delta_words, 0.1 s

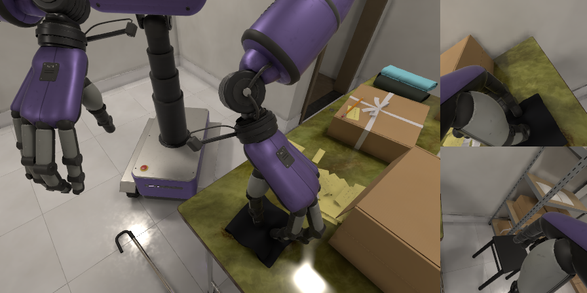R -312 440 418, 0 100 0, -9 0 -100, 168, tips 26 -19 216, 37 182 218, 7 183 219, -22 184 213, -49 181 180. L 132 565 297, -4 100 -4, -77 0 64, 41, tips 36 -59 218, 39 -106 216, 7 -145 219, -17 -71 117, -37 -68 105. Camera 1355, 1 71 71, 100 -1 0

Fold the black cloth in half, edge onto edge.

R right 0t500500500i500500500 L right 1 down 5 away 1 tipaway 0 close 4t500501500i499511496m500500500r500500500l500500500
